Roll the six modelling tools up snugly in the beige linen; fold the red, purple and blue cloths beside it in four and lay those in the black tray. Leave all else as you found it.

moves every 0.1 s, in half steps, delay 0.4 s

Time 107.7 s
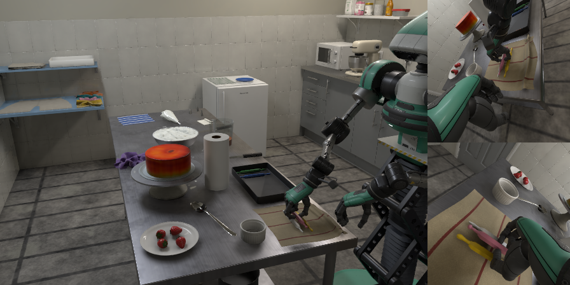C520 R574684553500600500404500472005t517531607i519557607m506545564r490542557l478541552e631627639 L610663512499600499581500442030t515476624i521431625m504431625r487430622l473428609e711626499

Rt500497501i500503500
Rt499496500i499506500m500499502r500500502l500500502
Rt499499499m500499505l501498503
Rm500500506r500499506l500499503
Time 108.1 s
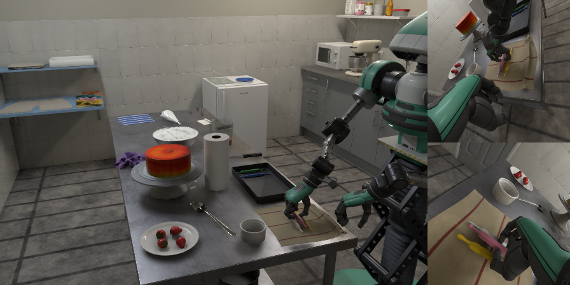C520 R574684553500600500404500472007t518530606i518560607m506545564r490542557l478541552e631627639 L610663512499600499581500442030t515476624i521431625m504431625r487430622l473428609e711626499

Rt500501500m500500506r500500504l501498503
Rm500500505r500500503l501498503
Rr500500502l501499503
Rm500500502r500500502
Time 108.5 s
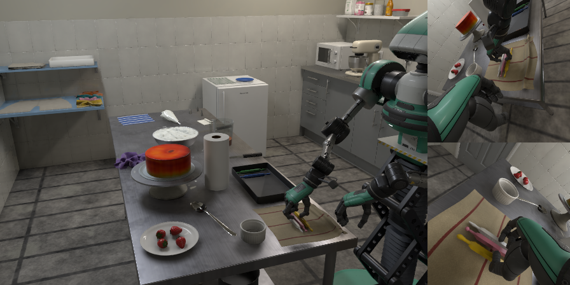C520 R574684553500600500404500472012t518528606i518565607m506544569r490541560l478540555e631627639 L610663512499600499581500442030t515476624i521431625m504431625r487430622l473428609e711626499

Rr500500502
Rl500500501
Rt500498500i500502500r500499501
R502494501
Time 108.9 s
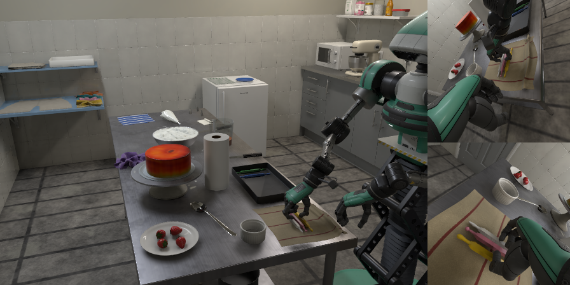C520 R574684553500600500404500472011t518528607i518566608m506544574r490541565l479539559e631627639 L610663512499600499581500442030t515476624i521431625m504431625r487430622l473428609e711626499

R501490503
R500482506
R498474512500504500500
R495470528498510499500
R493474548500514500500
R491478568500520500500
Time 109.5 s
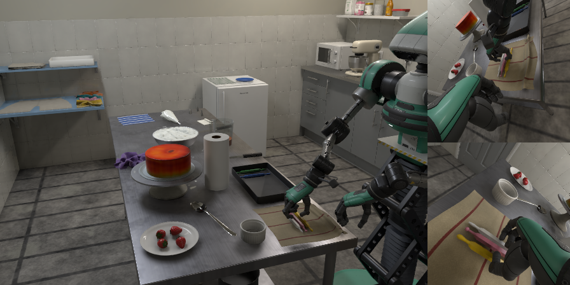C520 R574683554500600500404500472014t518527606i518568608m506544574r490540566l479539559e631627640 L610663512499600499581500442030t515476624i521431625m504431625r487430622l473428609e711626499

R490480581500526500500
R487486588500530500500e499508558
R485490588500532500500e500506554
R483494583500532500500e501506544
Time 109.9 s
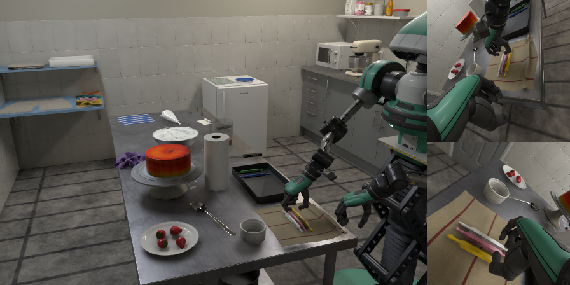C520 R573677561500600500402500479014t518526607i518568608m506544574r490540566l479539559e630628647 L610663512499600500581500442030t515476624i521431625m504431625r487430622l473428609e711626499

R480498578501534498500e502504534
R476500570501536498500
R475500566502536501500
R477502562502534501500
